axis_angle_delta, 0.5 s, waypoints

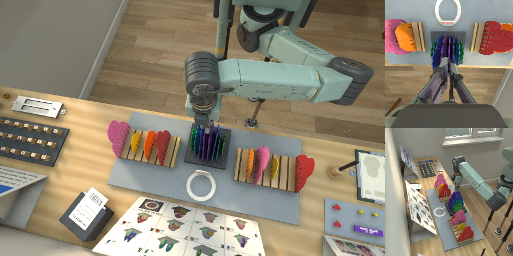R 611 -109 1029, 0 3 -100, 2 -100 -3, 2. Camera 870 -55 1650, -36 -14 -92, -22 97 -6

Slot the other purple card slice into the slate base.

position: 0.1 0.0 -0.7; rotation: 0.04 -1.00 0.05 0.4; gripper: 0.0
